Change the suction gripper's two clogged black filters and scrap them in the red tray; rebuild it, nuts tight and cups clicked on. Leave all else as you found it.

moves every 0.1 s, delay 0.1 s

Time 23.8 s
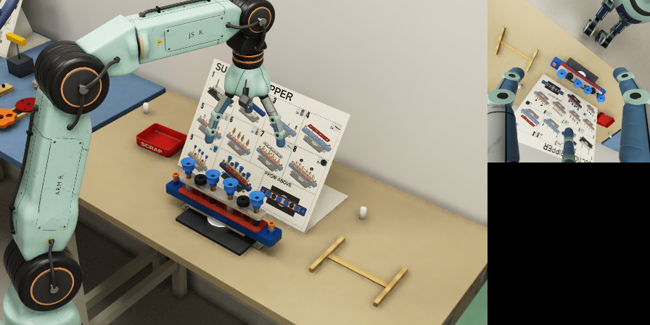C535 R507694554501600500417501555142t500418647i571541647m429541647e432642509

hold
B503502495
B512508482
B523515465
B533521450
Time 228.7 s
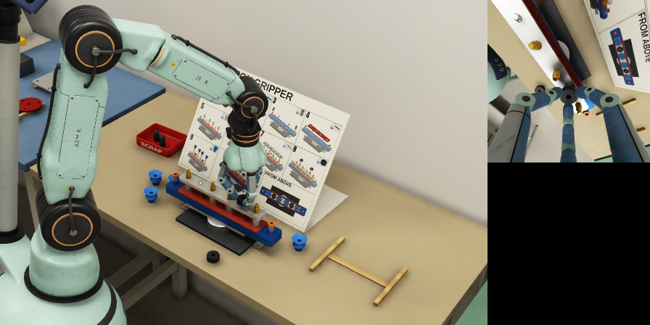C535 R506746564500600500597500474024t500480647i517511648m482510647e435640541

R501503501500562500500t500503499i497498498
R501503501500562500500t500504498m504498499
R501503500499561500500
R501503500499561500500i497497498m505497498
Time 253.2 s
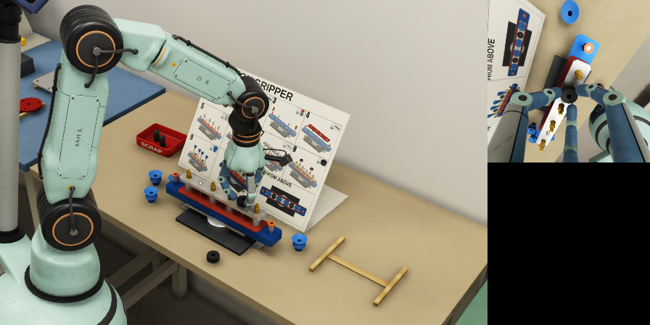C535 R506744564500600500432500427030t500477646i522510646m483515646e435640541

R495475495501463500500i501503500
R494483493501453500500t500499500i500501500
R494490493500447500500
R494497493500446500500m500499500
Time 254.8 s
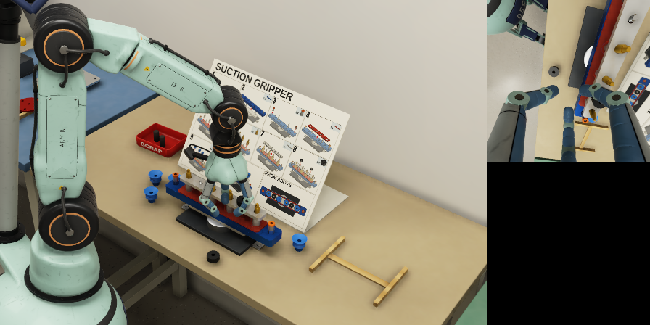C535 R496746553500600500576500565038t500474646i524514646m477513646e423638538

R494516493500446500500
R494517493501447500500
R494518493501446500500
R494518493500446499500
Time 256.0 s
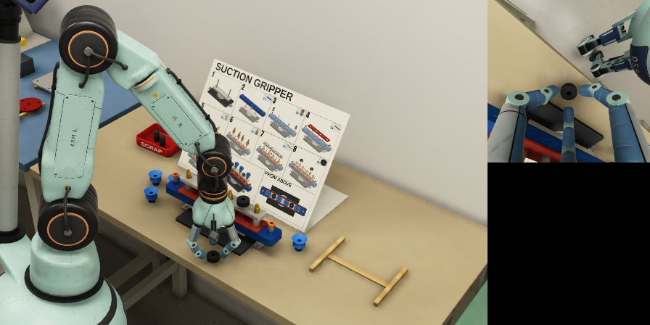C535 R489769545500600500411500546038t500474646i524514646m477513646e434639540

R500500500500500500500
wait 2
R500502501
R499505501
R499511501
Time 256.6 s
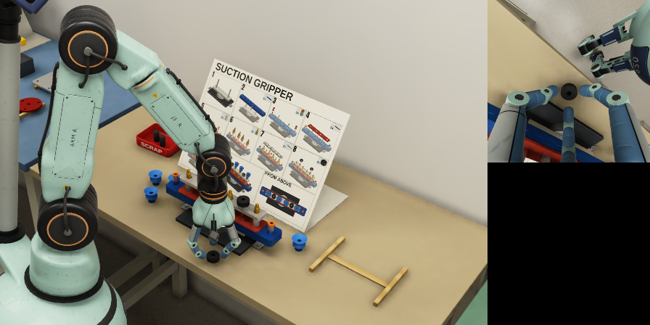C535 R489769545500600500411500545038t500474646i524514646m477513646e434639540

R500514500
R500509500
R500503500
hold
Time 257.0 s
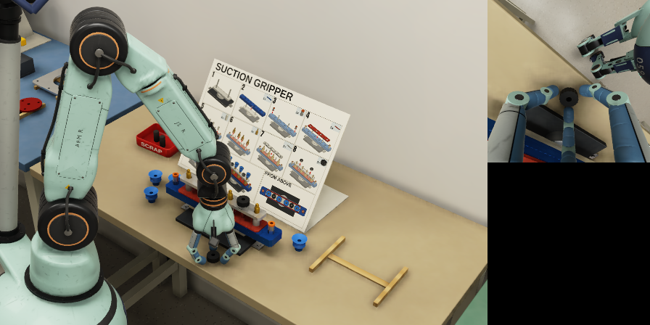C535 R489774545500600500411500545038t500474646i524514646m477513646e438640541

Rt500504500i496498500m504498500
hold
Rt500504500i496498500m504498500
Rt500504500i496498500m504498500
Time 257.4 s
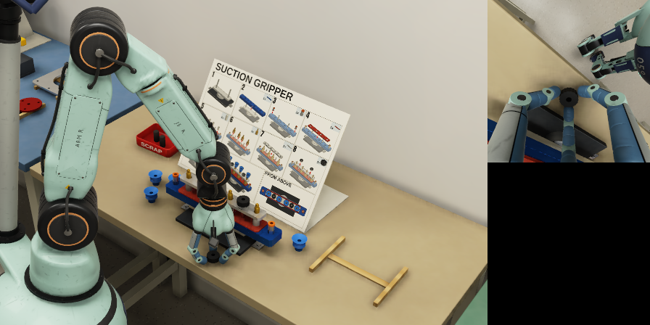C535 R489774545500600500411500545030t500477646i520512646m480511647e438640541

Rt500504500i496498500m504498500
Rt500503499i496497498m504498498
Rt500506497i491494495m509495495
Rt500510495i486492493m513492493
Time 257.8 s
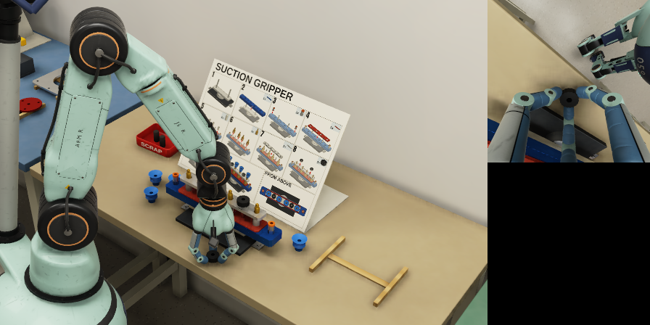C535 R489774545500600500411500545025t500479646i518511646m483510646e438640541

hold
Ri486492493
Rt500510496i487492493m512494494
hold
hold
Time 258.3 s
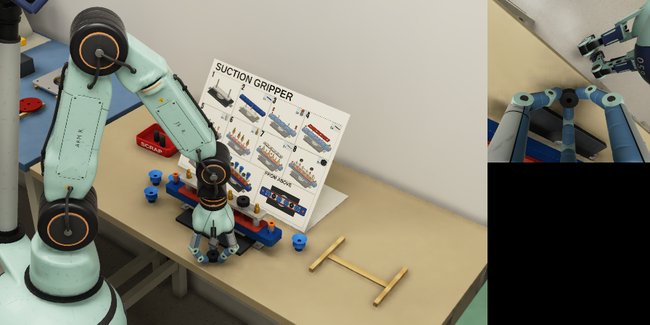C535 R489774545500600500411500545023t500480646i517510646m483509645e438640541

R500489500
R500476501
R499463503500499500500
R498456507500498500500t500510495i486491493m513494494
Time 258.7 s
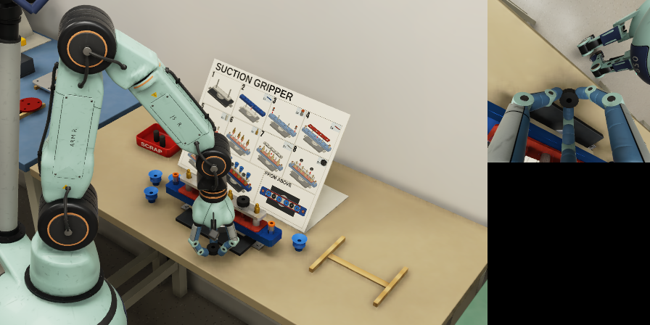C535 R489767546500600500411500545023t500480646i517510646m483509645e433639540

R497453515500496500500t500511495i486491492m514494493
R494456523500494501500
R493463532500492501500
R492470539500490501500
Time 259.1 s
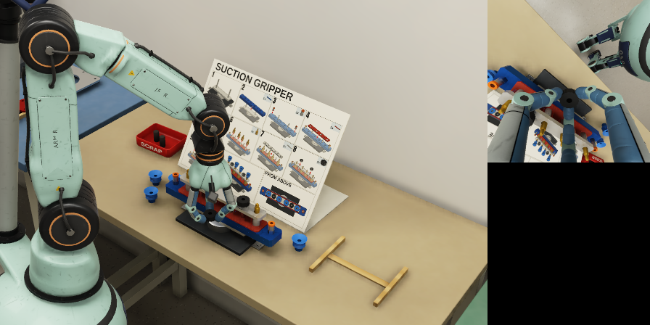C535 R487747553501600500408501539023t500481645i518510646m484509645e417637536

R490478545500488501500
R489488548501488501500
R490498548501489501500
R491506544501489501500
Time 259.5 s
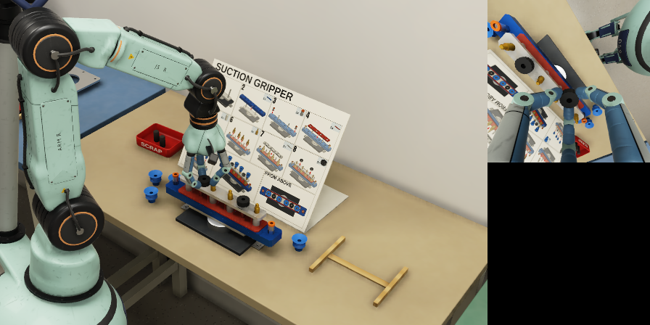C535 R483739573501600500403501523023t500481645i518510646m484509645e416637532

R493512532501492500500
R496514518501495500500
R498510508
hold
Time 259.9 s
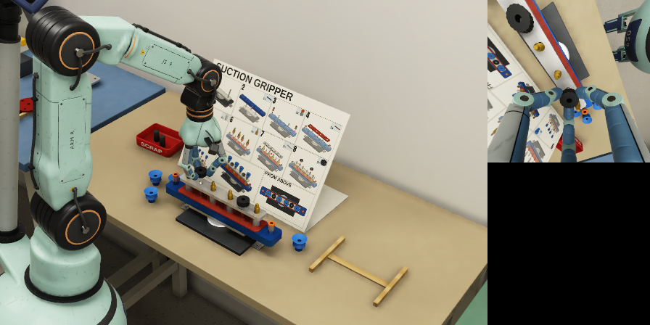C535 R481744584500600499401500513023t500481645i518510646m484509645e424638535

hold
hold
R500504501
R500508501
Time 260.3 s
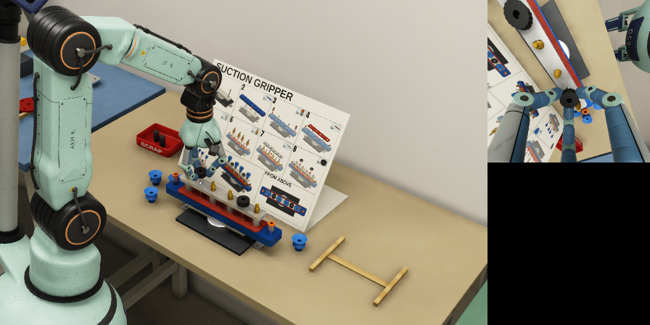C535 R481744585500600500401500513023t500481645i518510646m484509645e424638535

R500509500
R500507500
R500504500
hold
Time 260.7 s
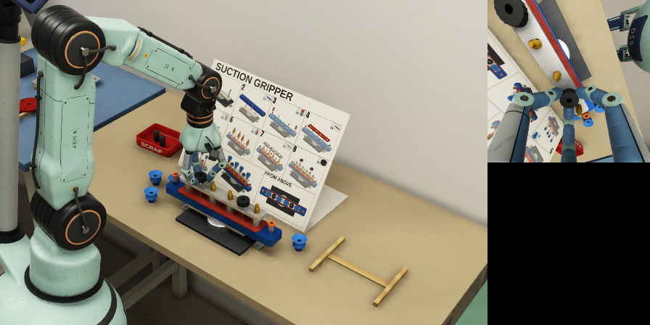C535 R481748585500600500401500513023t500481645i518510646m484509645e426638536

Rm513493494
hold
Rt500508497i489493495m510495496
Rt500503499i496497499m503498499
Rt500499500i501501500m499501500
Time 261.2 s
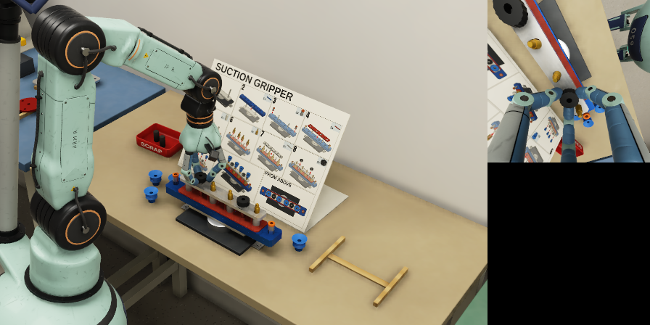C535 R481748585500600500401500513023t500480646i518510646m483509646e426638536

Rt500498500i502501500m498501500
R500500500
hold
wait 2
R500493500
